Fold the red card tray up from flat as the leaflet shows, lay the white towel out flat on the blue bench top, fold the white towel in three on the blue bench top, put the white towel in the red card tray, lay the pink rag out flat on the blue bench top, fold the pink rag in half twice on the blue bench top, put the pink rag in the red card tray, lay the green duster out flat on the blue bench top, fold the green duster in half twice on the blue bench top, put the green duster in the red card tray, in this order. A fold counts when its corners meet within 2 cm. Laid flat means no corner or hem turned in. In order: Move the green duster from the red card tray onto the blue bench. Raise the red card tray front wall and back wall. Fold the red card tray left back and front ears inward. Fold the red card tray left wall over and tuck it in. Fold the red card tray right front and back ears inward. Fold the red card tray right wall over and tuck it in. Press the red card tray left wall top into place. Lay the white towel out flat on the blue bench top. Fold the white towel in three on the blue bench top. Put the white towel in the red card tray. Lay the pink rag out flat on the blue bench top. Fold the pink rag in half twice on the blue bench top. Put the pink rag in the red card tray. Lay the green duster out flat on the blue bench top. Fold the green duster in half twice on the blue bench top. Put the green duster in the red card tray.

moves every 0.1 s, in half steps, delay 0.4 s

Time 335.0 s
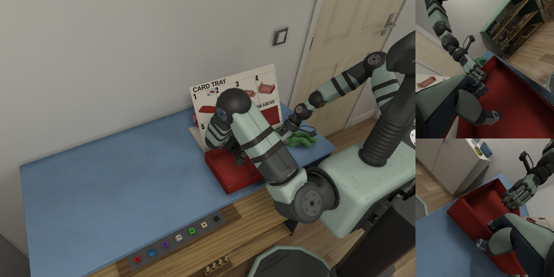C545 R576724452500600500411500455001t513533603i517547604m504547603r489548601e649627467 L546712430520598503418518445049t513491604i518429605m503429605r490429602e517611385

Rt500503499i500500499m500499500
Rt500501499i500501500m499500500
Rt500502499
Rt500505499i500498500m500498500
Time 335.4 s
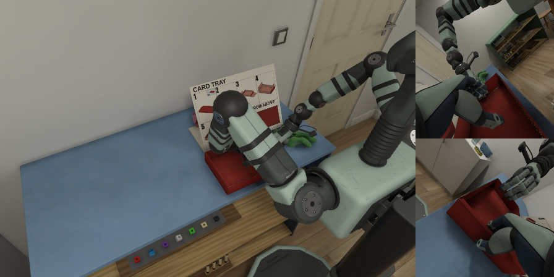C545 R576724452500600500411500455002t513532604i517547605m504547604r489548602e649627467 L554708428530595503420528447066t513500605i518421606m503421605r490421602e516611384

Rt501509498i500495499m501497499 L500502498
Rt501511496i500494498m501496498
Rt501508497i500496498
Rt500506498i500498499
Rt500503499i500499500m500498499
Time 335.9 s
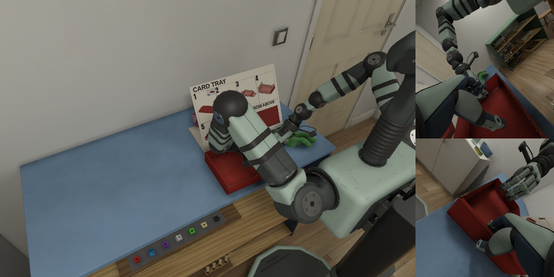C545 R576724452500600500411500455003t513532604i518547605m503548604r489548602e649627467 L554708428530595503419528447070t513502604i518419606m503419605r490419602e516611384

hold
Rt500504499 Lt514492502i500493498m500497500
Lt537472497i502483494m500488499r499492499
Lt548449482i504469484m500471495r498483496
Lt534433466i504469480m500463487r497468487
Lt504435460m501469485r497471484
Lt487456472r498479485
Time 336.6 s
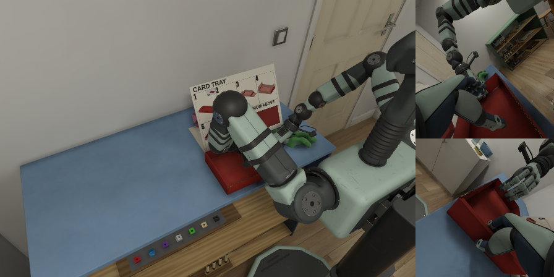C545 R576724452500600500411500455003t513532604i518548605m504547604r489548602e649627467 L554708428530595503419528447070t520499606i518416605m503418605r490419602e516611384

Lt484477485i501495494m500491492r498489490
Lt490491495m500494494r499495495
L506500499500500498500t494496498r499497497
Rt500503499m500499500 L529510501496506491500t497499500r500499499
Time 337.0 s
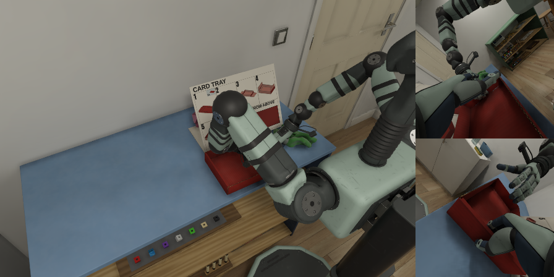C545 R576724452500600500411500455003t513532604i518548605m504547604r489548602e649627467 L554708428530595503419528447034t562428571i522383585m504379593r486386589e516611384

Rt500502500 L552522503493512481500
Ri500499500 L563526505492512477500
Rt500501500m500499500r500501500 L567526504492512475500
Rt500501500i499500500 L569522503492512475500t500499500
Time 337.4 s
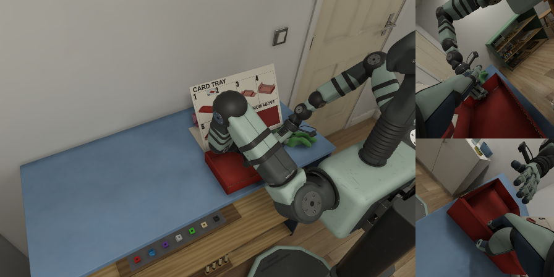C545 R576724452500600500411500455003t512532604i518548605m504547604r489548602e649627467 L555709428532595503420528448024t548413562i523380581m504372586r485379582e515613386

Rt501500500m500500501 L569518505492512475500
L568516508492514477500
L562518507492512477500
Ri501500500r500501500 L543522508495506487500
